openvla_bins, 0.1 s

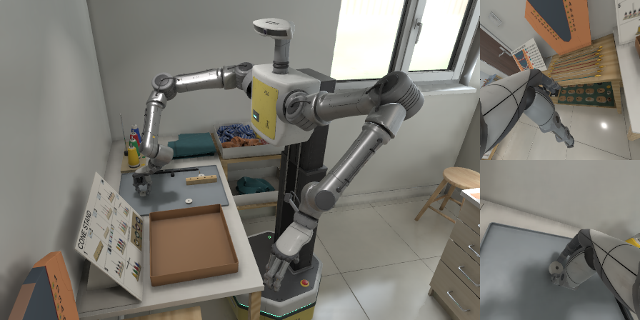R -455 147 1593, -4 90 43, -95 -17 26, 14, tips 15 29 134, 17 70 136, 7 47 72, -11 44 63. L 118 309 958, -2 87 49, 67 -35 65, 104, tips 9 10 133, 25 -112 135, 6 -113 135, -11 -113 131. Base. Camera 948, 2 -87 -49

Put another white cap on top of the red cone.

128 114 124 128 128 128 0 128 127 128 127 129 128 128 128 128 128 128 128 128 128 128 128 128 128 255 128 128 128 128 128 128 128 128 128 128 128 128 128 128 128
